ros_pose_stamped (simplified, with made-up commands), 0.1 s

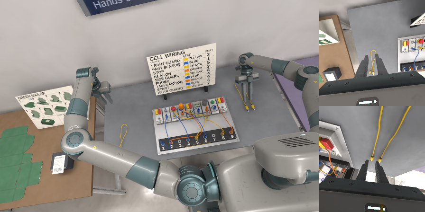R 558 -235 61, -67 1 -74, 7 -99 -8, 26. L 599 624 278, 0 0 -100, 0 -100 0, 26. Base. Camera 29 250 1163, 47 7 -88, -13 -98 -15
right_pose: {position: {x: 0.5580, y: -0.2349, z: 0.0605}, orientation: {x: -0.932, y: -0.046, z: 0.360, w: 0.026}}
right_gripper: {position: 0.0264}
left_pose: {position: {x: 0.5990, y: 0.6243, z: 0.2779}, orientation: {x: 1.000, y: 0.002, z: 0.001, w: 0.001}}
left_gripper: {position: 0.0265}
base: {forward: 0.0000, left: 0.0000, turn_left: 0.000}

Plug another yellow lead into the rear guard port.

right_pose: {position: {x: 0.5487, y: -0.2343, z: 0.0487}, orientation: {x: -0.932, y: -0.033, z: 0.361, w: 0.011}}
left_pose: {position: {x: 0.5992, y: 0.6241, z: 0.2779}, orientation: {x: 1.000, y: 0.002, z: 0.001, w: 0.001}}
